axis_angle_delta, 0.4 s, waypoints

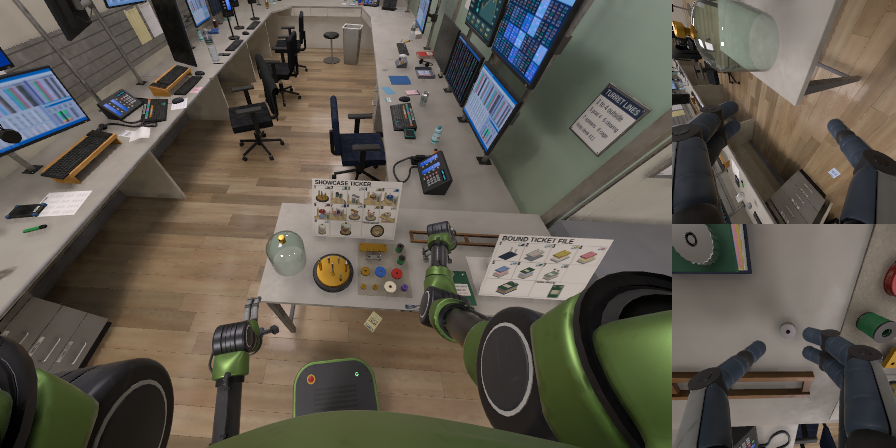R 549 -495 70, 8 4 -100, 2 100 4, 40, tips 0 -29 145, 12 29 146, -12 28 146. L 326 242 176, 70 7 -71, -71 -6 -70, 98, tips 0 58 145, 12 -57 146, -12 -57 147. Base. Camera 105 -8 989, 58 -5 -81, -9 -100 0

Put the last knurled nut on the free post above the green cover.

right position: 1.1 0.5 -0.7; rotation: -0.03 0.13 0.99 33.6; gripper: 4.0; thumb: 0.0 0.1 -0.1; index: 0.0 0.1 0.0; middle: 0.0 0.0 0.0
left position: 0.0 0.0 0.0; gripper: 9.9; thumb: 0.0 0.0 0.0; index: 0.0 -0.1 0.0; middle: 0.0 0.0 0.0
base: 0.0 0.0 0.0
